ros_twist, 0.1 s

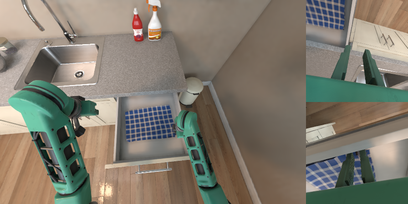R 407 -176 36, 1 0 -100, -100 4 -1, 15. L 472 242 299, 26 0 -97, 1 100 0, 30. Base. Head -6 63. Camera 263 -6 768, 45 -4 -89, -10 -100 0

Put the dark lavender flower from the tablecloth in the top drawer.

right_twist: {linear: {x: -0.012, y: 0.049, z: 0.031}, angular: {x: -0.08, y: -0.01, z: -0.01}}
right_gripper: {position: 0.015}
left_twist: {linear: {x: 0.000, y: 0.000, z: 0.000}, angular: {x: 0.00, y: 0.00, z: 0.00}}
left_gripper: {position: 0.030}
cmd_vel: {linear: {x: 0.000, y: 0.000}, angular: {z: 0.00}}
head: {pan: 0.00, tilt: 0.00}
